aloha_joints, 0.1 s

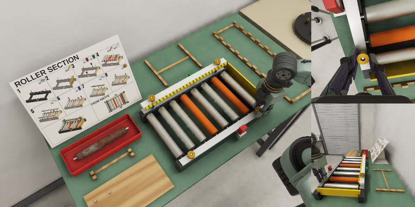R joints 104 108 -66 139 120 -91 -39, 476 -134 943, 0 0 -100, 98 -20 0, 26. Torso joints 618. Base. Camera 236 486 1815, 46 -29 -84, -55 -84 -2
[1.811, 1.892, -1.150, 2.417, 2.089, -1.593, -0.684, 0.21, 0.618, 0.000, 0.000, 0.000]

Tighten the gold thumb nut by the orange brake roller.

[1.811, 1.904, -1.150, 2.414, 2.099, -1.586, -0.252, 0.13, 0.617, 0.000, 0.000, 0.000]
